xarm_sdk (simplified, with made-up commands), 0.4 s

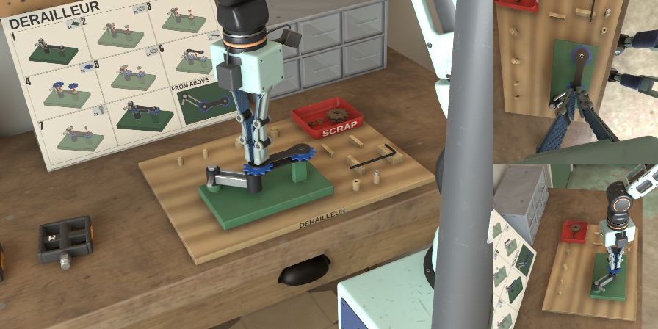R 439 117 995, 0 0 -100, -91 -41 0, 6. Base. Camera -425 452 1555, 79 -29 -53, -40 -91 -9
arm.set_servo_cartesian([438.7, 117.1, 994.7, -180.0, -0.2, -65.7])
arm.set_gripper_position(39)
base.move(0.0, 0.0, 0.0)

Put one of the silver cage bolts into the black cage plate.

arm.set_servo_cartesian([437.3, 117.1, 993.7, -180.2, 0.1, -121.1])
arm.set_gripper_position(2)
base.move(0.0, -0.1, 0.0)
